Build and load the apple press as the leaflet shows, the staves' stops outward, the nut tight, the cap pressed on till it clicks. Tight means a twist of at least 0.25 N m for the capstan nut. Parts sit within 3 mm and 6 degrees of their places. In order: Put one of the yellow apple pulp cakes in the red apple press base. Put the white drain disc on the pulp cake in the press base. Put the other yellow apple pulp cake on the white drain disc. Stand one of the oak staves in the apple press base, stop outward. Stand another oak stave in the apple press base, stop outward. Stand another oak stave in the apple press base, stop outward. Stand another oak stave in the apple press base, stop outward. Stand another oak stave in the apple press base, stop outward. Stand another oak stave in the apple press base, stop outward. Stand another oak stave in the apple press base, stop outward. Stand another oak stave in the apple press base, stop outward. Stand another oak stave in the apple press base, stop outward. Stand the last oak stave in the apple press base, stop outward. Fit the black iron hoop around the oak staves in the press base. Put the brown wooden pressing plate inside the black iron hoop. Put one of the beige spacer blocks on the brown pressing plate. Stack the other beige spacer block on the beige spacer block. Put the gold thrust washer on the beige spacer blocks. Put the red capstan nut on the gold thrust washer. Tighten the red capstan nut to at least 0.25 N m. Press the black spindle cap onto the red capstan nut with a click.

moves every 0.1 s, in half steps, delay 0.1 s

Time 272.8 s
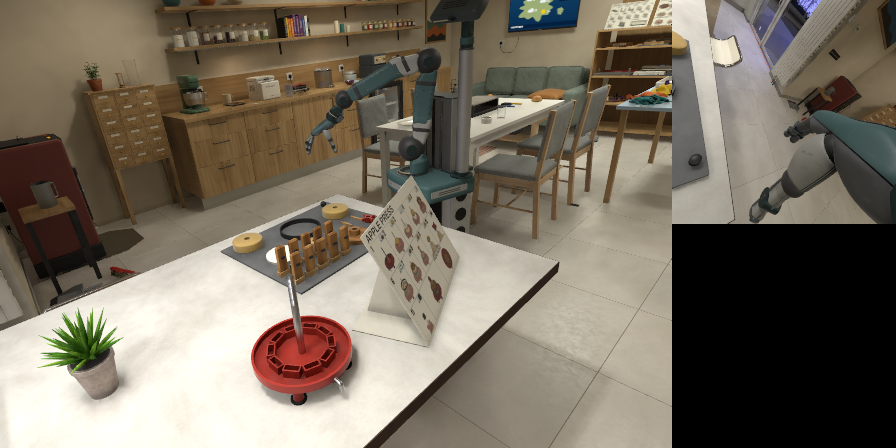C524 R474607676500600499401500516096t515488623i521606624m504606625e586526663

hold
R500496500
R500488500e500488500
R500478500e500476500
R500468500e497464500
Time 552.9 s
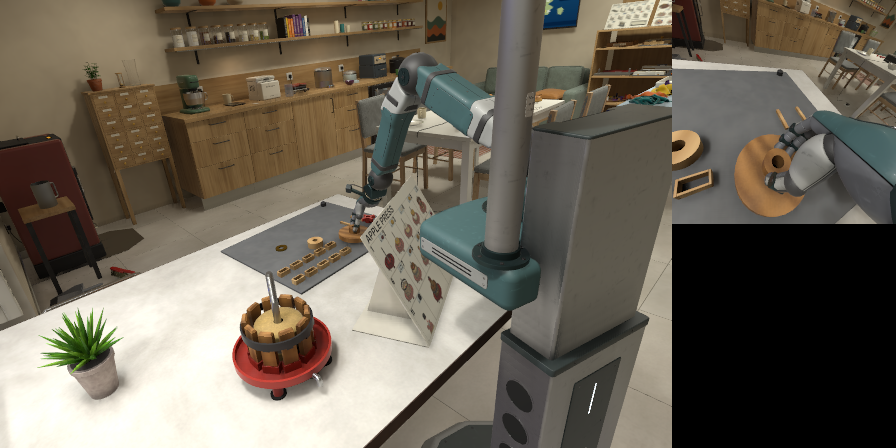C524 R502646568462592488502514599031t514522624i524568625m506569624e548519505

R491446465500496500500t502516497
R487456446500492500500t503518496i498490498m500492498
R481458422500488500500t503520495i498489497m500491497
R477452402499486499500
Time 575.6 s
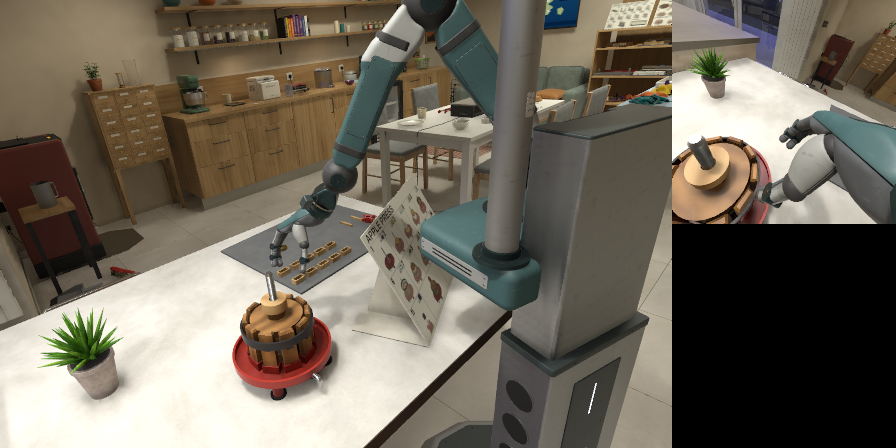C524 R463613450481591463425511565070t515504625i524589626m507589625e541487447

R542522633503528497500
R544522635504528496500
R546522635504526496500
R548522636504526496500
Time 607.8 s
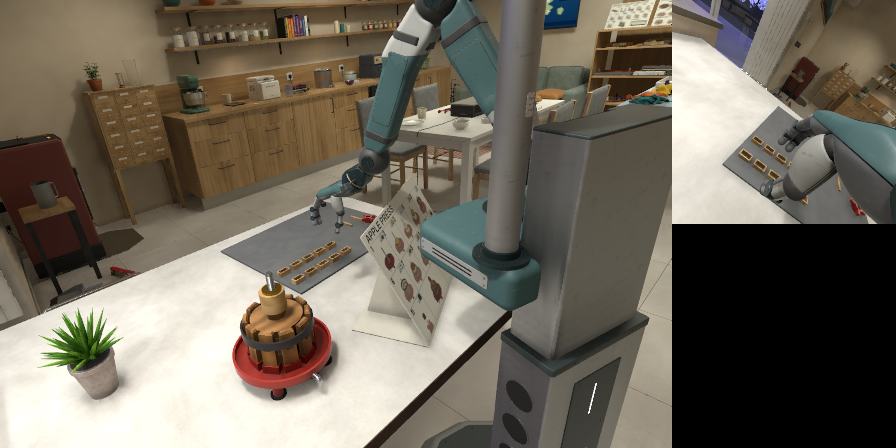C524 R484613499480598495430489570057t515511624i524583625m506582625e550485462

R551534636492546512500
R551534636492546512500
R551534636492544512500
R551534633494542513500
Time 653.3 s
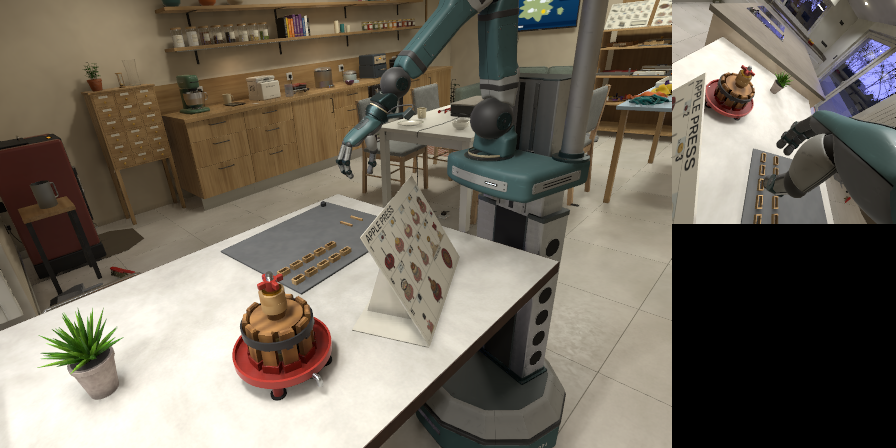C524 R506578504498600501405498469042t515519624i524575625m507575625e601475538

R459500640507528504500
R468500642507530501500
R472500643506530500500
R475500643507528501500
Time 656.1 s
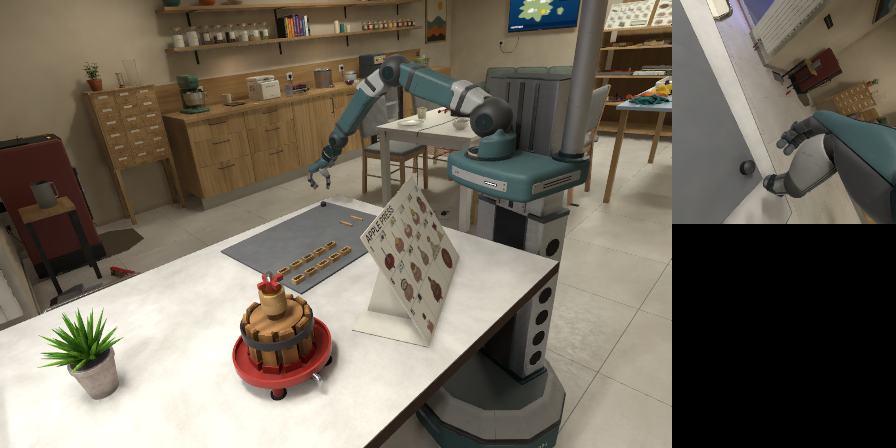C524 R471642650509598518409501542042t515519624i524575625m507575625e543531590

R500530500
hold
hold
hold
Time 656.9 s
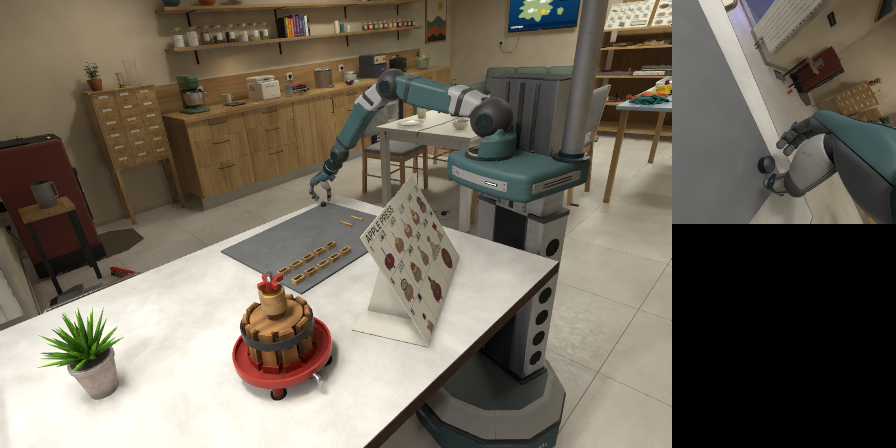C524 R471652650509598518409500542037t515521624i524573625m507573625e542536591

R500524500t500504500i500495500m500495500
R501508499t500504500i500495500m500495500
R501502499500500500500t500504500i500495500m500495500
Rt500505500i500495500m500495500
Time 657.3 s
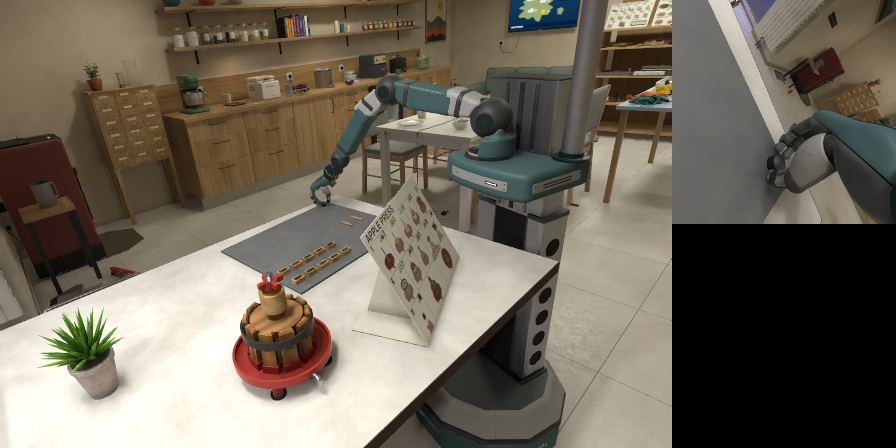C524 R471656650508598519409499541024t515527624i524567625m506566625e541540592

Rt500505500i500495500m500495500
Rt500505500i500495500m500495500
Rt500499500i500494500m500500499
Rt500503499i500499499m500498499
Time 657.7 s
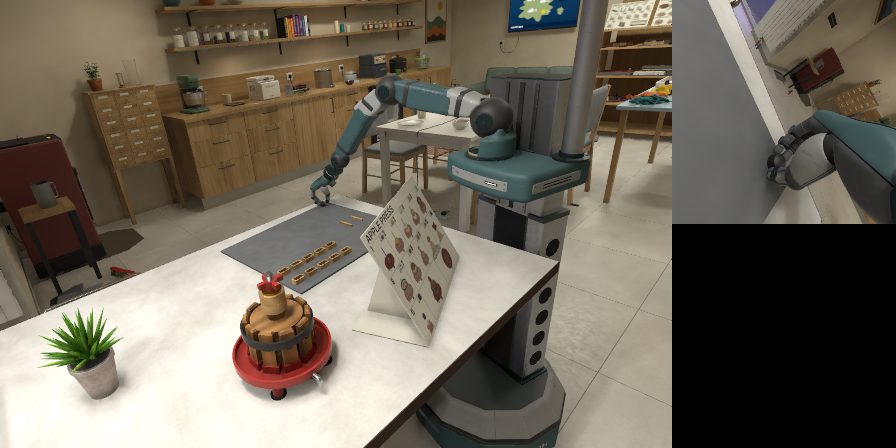C524 R470656649508598520409499541019t515529625i524563626m507563626e541540592

Rt501511497i499496498m500495498
Rt502519494i499494497m499492497
Rt502522493i499491497m499489496
R501500501t502520493
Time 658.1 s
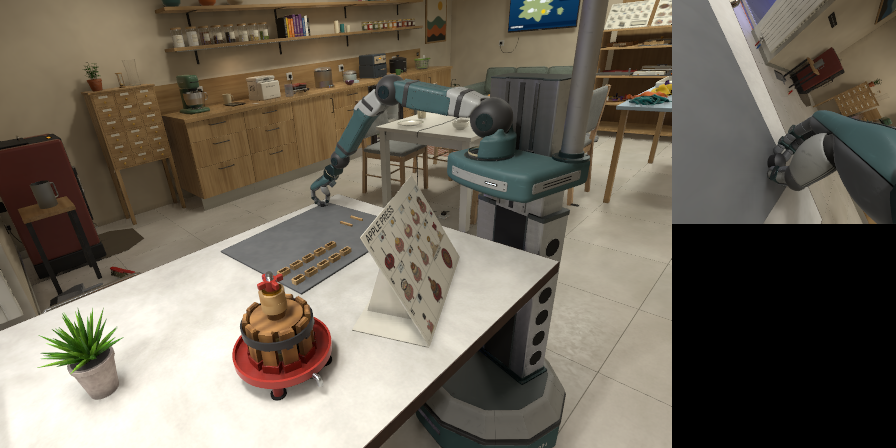C524 R470656649508598519409499541017t515531624i524562625m506563625e541540592

hold
Rt501516495i498492498m500490496
R500498500t500513496i498493498m500492496
R500480500
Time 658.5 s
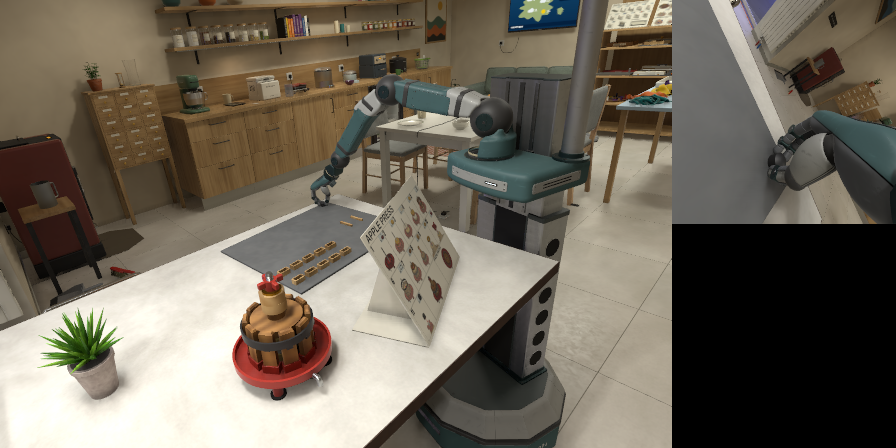C524 R471656649508598519409500541016t516531624i524562625m506563626e541540592

R500460500m500492497
R500446494
R500446484500498500500
R501456463500496500500
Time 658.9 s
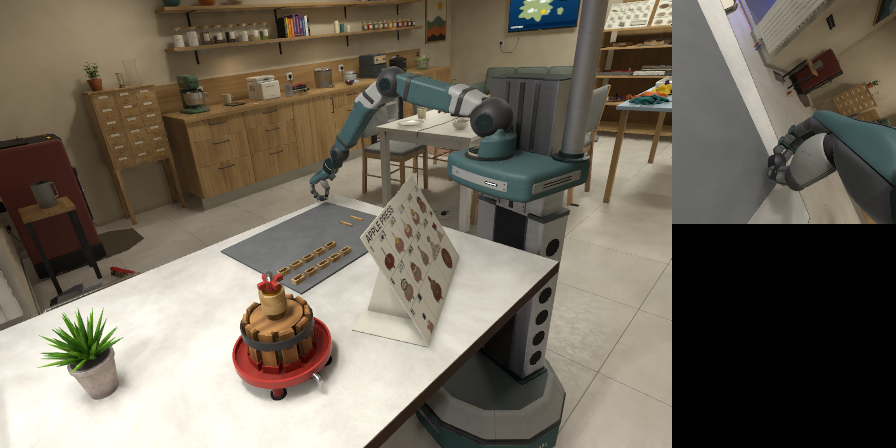C524 R471648649508598519409499541016t515531624i524562625m507563626e542535591

R501466442499492499500
R501470415499488499500
R501466394500486500500t501515495m499491496
R500462380500482500500t501517495i499492498m499490496
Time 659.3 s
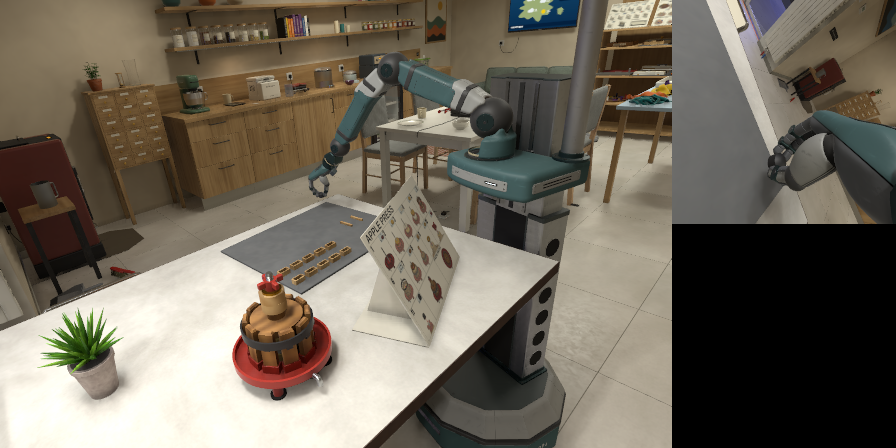C524 R471639631506598520406499533016t515531624i524562625m506563626e543520582

R501462375499482499500t501519493i499491497m499489495
R499462371499480499500t501519494
R499462371499478499500
R499460371500478500500
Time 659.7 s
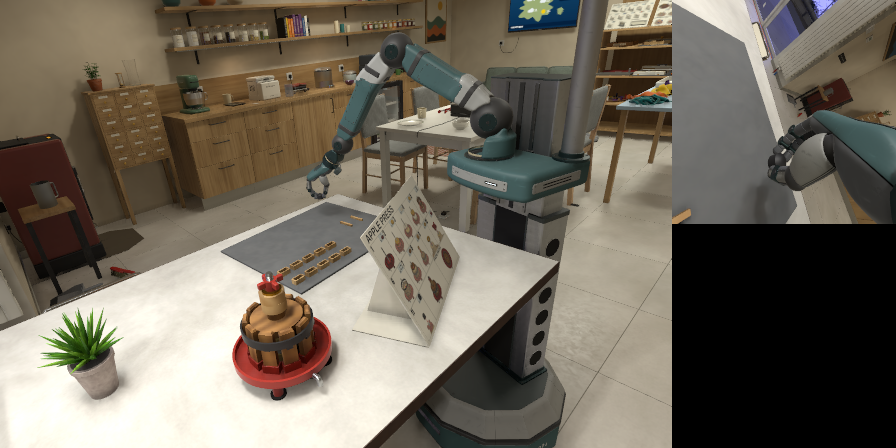C524 R471632609504598521402499521016t515531624i524561625m506562625e544511572

R498460370499478499500
R498462370499478499500
R499462368499476499500
R499462368500474500500
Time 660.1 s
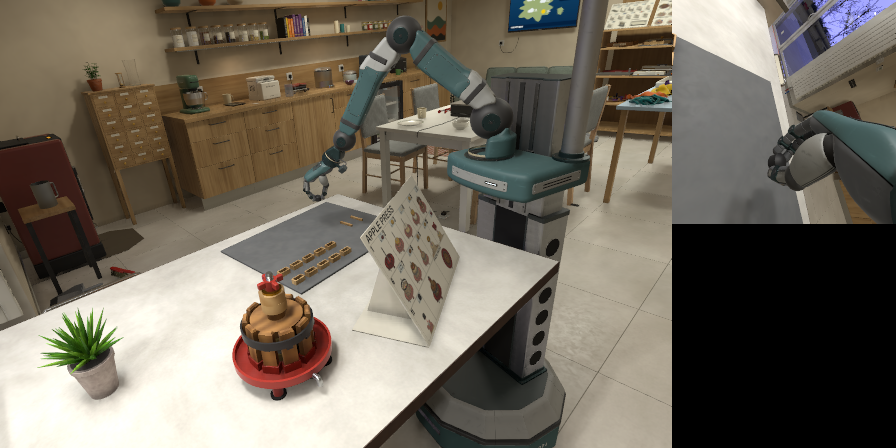C524 R471624583501598521400500505016t515531624i524561625m506562625e547500559

R499462368500474500500
R499460368499474499500
R499460368499474499500
R498462367497474500500
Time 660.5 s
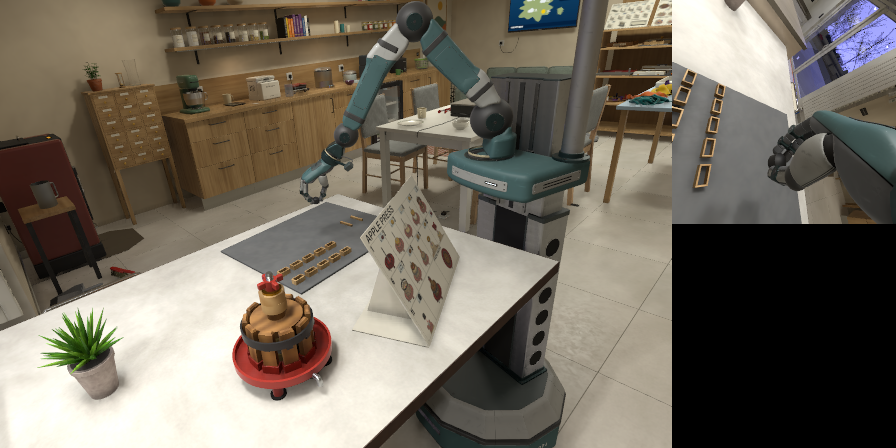C524 R472615553496598521401500483016t515531624i524561625m506562625e554492544

R499462365497474500500
R500460367499472499500
R500460367500472500500
R499460365500472500500
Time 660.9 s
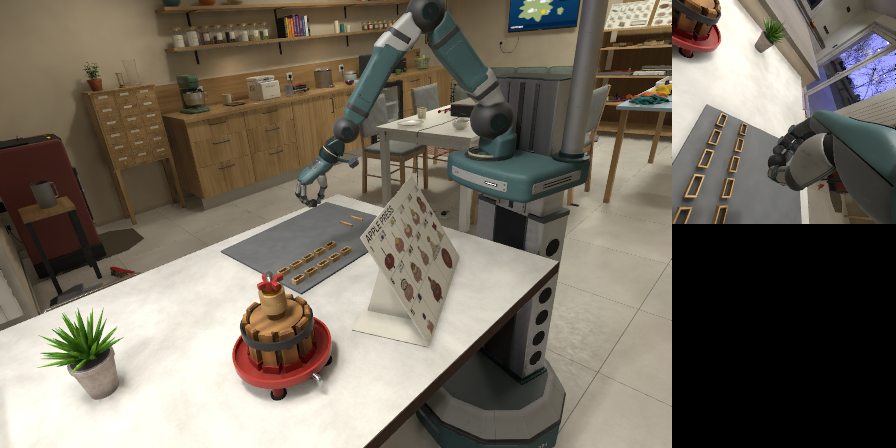C524 R472607530493598520406500467016t515531624i524561625m506562625e558489537

R499462365499474499500
R499462365497474500500
R500462364497474500500
R497464364497474500500
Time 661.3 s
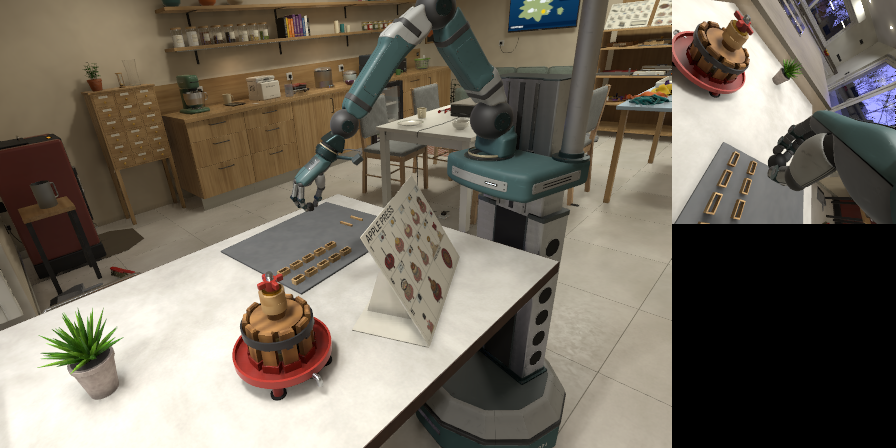C524 R471599503489598518414500449016t515531624i524561625m506562625e562487529

R492468364499476499500
R486474365499478499500
R482480364499478501500
R477488363499480501500
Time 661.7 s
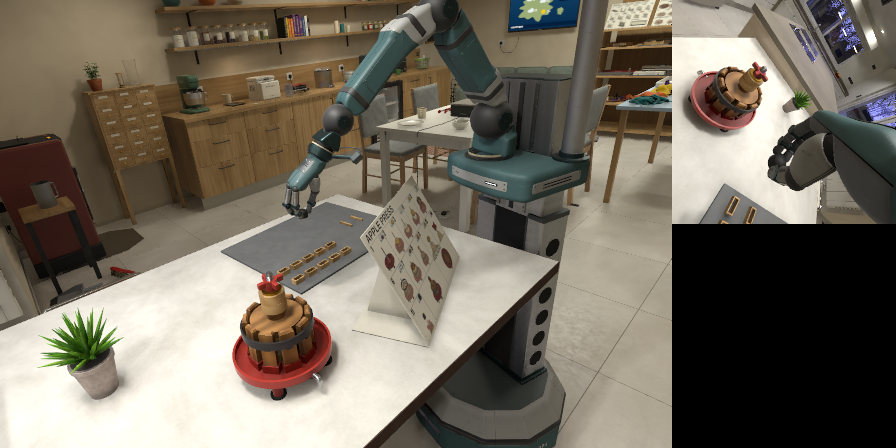C524 R469593477486598516423500436016t515531624i524561625m506562625e561489520

R473492364499482501500
R468496367499484501500
R465500368499484501500
R467502374499486501500
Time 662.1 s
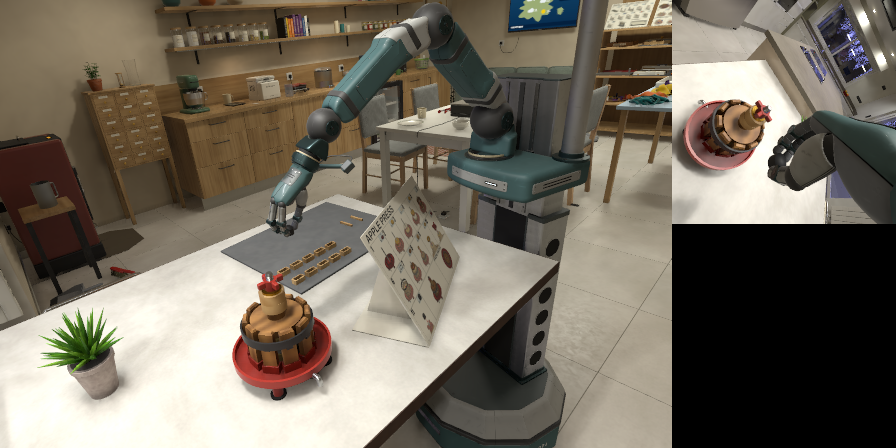C524 R462592446484598514434500425016t515531624i524561625m506562625e553500505

R470502386499488501500
R475502408499490501500
R480506429499494501500
R489518455499496501500
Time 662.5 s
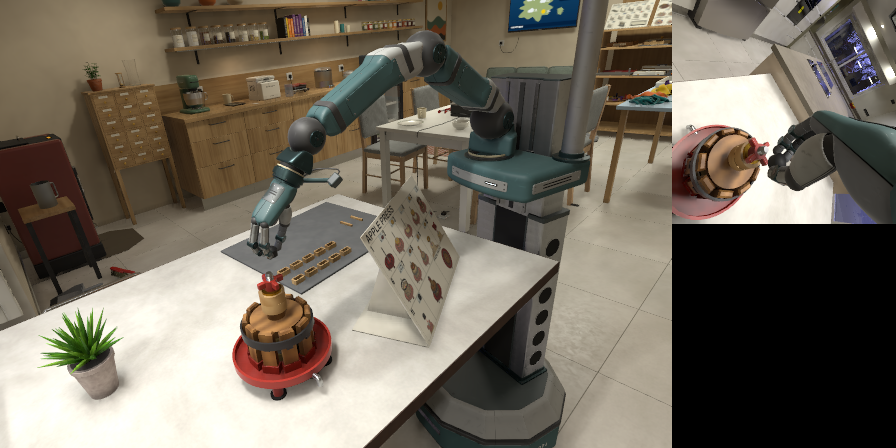C524 R456592426483598513439500420016t515531624i524561625m506562625e547514495

R496528475
R498520490t500516495i498493498m501491497
Rt500513496i498494498m501492497
R500500500
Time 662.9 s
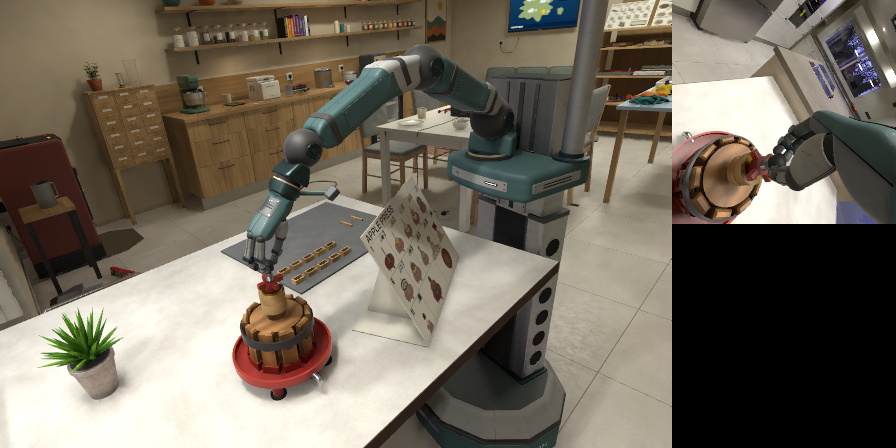C524 R456596423482598512440499420016t515531624i524561625m506563626e546518493

hold
hold
R499506501497504500500
R499512501496506499500
R499518501
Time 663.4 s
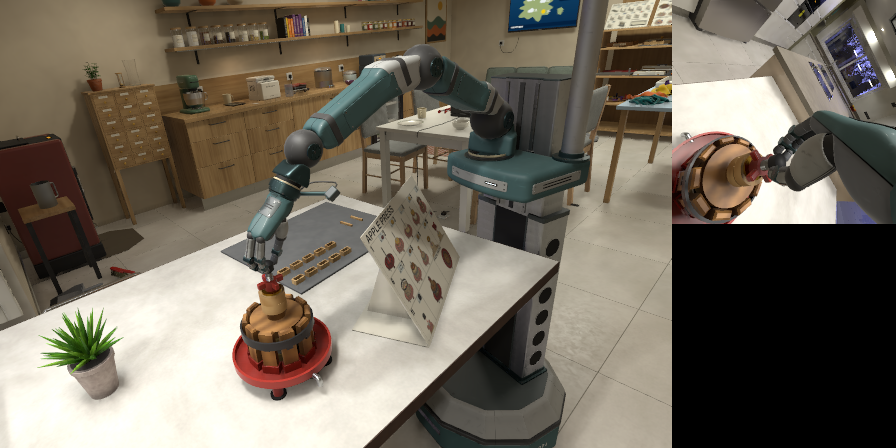C524 R456597423483598512439499420016t515531624i523561625m507563626e546518493

R500520500499502499500
R500520500
R500518500
Rt501515496
